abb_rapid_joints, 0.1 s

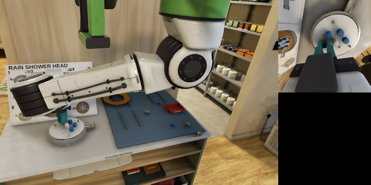R joints -74 74 101 74 -77 -75 57, 777 282 908, 0 0 -100, -87 -48 0, 18. Torso joints 534. Base. Camera -5 287 1463, 78 -41 -47, -43 -90 7
MoveAbsJ [-74.0,73.8,101.1,74.4,-77.0,-75.3,57.3], vmax, fine, tool0;
g_MoveTo 17.6;
Set_torso [533.7];
Set_base [0.0,0.0,0.0];

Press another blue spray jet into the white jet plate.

MoveAbsJ [-74.2,74.4,100.7,75.1,-77.3,-75.9,57.1], vmax, fine, tool0;
g_MoveTo 9.5;
